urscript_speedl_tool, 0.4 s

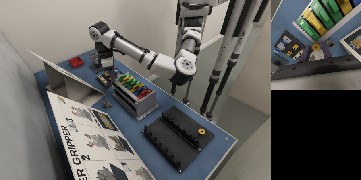R -164 403 544, 1 100 -1, 13 -1 -99, 37. Base. Camera 535, -8 68 73, 99 12 0

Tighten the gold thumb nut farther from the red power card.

speedl(in_tool([0.000, 0.000, 0.000, 0.00, 0.00, 0.00]), a=5)
rq_move(184)
set_base([0.000, 0.000, 0.000])
